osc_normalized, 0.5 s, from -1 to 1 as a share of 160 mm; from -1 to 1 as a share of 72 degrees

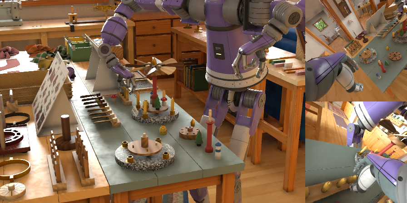R 168 -447 73, 0 1 -100, -30 96 1, 34, tips 16 21 124, 24 70 125, 7 72 125, -10 40 66. L 360 326 327, 0 0 -100, -70 71 0, 44, tips 15 -17 124, 23 -76 125, 6 -76 126, -10 -40 66. Base. Camera 1581 1000 701, -70 -63 -32, -67 75 -2

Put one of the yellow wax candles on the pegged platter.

[0.000, -0.002, -0.071, 0.000, 0.000, 0.000, 0.48, 0.001, 0.033, -0.004, -0.004, -0.011, -0.002, 0.000, -0.023, -0.005, -0.003, 0.000, -0.005, 0.000, 0.000, 0.000, 0.000, 0.000, 0.000, 0.09, 0.000, 0.000, 0.000, 0.000, 0.000, 0.000, 0.000, 0.000, 0.000, 0.000, 0.000, 0.000, 0.000, 0.000, 0.000]
